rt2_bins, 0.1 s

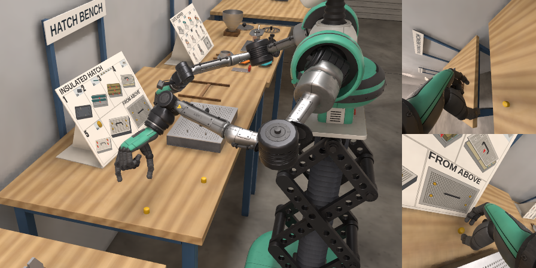R 618 -105 45, 0 0 -100, 86 -51 0, 30, tips 15 24 124, 24 69 125, 6 70 125, -10 40 66, -21 39 60. L 497 476 139, -13 35 -93, -85 -52 -7, 44, tips 15 -6 124, 15 -87 126, 6 -44 74, -10 -40 66, -21 -39 59. Base. Camera 61 1415 831, 22 -85 -48, -96 -26 1

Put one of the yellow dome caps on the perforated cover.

0 128 128 122 128 128 128 175 128 128 128 128 128 128 128 128 128 128 128 128 128 128 128 128 128 128 128 128 128 138 128 128 128 128 128 128 128 128 128 128 128 128 128 128 128 128 128 128
